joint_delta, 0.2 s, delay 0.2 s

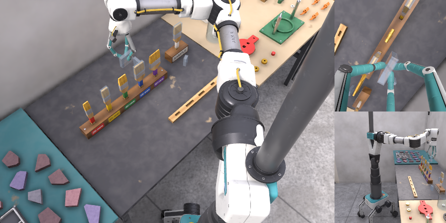R joints 91 90 -80 109 93 -99 58, 425 -567 242, -1 1 -100, 79 -61 -1, 14, tips 0 -18 199, 9 6 199, -9 6 200. Torso joints 369. Base. Camera 185 286 1188, 4 -53 -84, -100 -8 0

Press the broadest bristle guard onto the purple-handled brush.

R523631500525514469421486t500506498i498496499m503493498 B500500500
